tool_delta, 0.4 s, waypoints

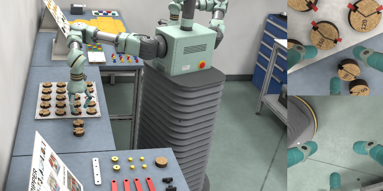R 244 753 2194, 0 100 0, 67 0 74, 59, tips 0 -38 147, 33 19 147, -33 19 146. L -254 863 1453, 0 100 1, 97 0 26, 59, tips 0 37 146, 33 -19 146, -33 -19 146. Base. Camera 932, 4 47 88, 100 -8 0

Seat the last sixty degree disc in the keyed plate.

R500499500500500500501t500500500i499499500m501500500 L377497513500500491499t500500500i500500500m500500500 B500500500
